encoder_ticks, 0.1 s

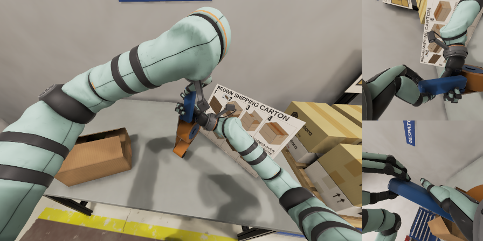R joints 44 30 -25 103 132 -39 58, 475 15 332, -43 80 41, 85 51 -11, 0, tips 56 80 66, 18 43 71, 4 39 63. L joints 103 28 -50 102 97 -132 67, 501 -28 384, 48 43 -77, -66 75 2, 16, tips 14 -23 104, 15 -52 105, 3 -51 105. Torso joints 231. Base. Head 0 33. Camera 157 -1 564, 75 0 -66, 0 -100 0
2548,2385,1762,3223,3548,1604,2706,0,56,80,66,18,43,71,4,39,63,3223,2364,1483,3204,3157,544,2808,16,14,-23,104,15,-52,105,3,-51,105,231,0,0,2048,2048,2422

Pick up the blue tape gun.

2549,2385,1761,3223,3549,1601,2706,0,54,80,67,19,41,66,4,39,58,3223,2363,1485,3206,3155,546,2806,2,14,-31,102,15,-47,104,4,-49,104,231,0,0,2048,2050,2422
